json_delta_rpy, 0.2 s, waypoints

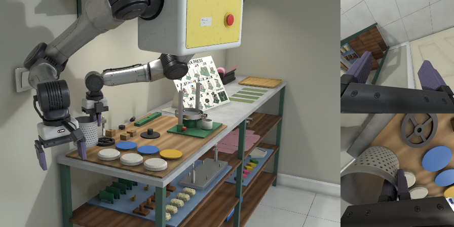R 497 -5 127, 0 0 -100, -24 -97 0, 6. L 56 447 228, -1 -9 -100, 30 95 -9, 94. Base. Camera -874 1055 668, 65 -71 -28, -74 -67 2

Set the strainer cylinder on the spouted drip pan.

{"right": {"position": {"x": -0.7, "y": -0.2, "z": 0.2}, "rotation": {"roll": 0.2, "pitch": 0.0, "yaw": -0.1}, "grip": 0.00}, "left": {"position": {"x": -0.1, "y": 0.1, "z": 0.0}}}
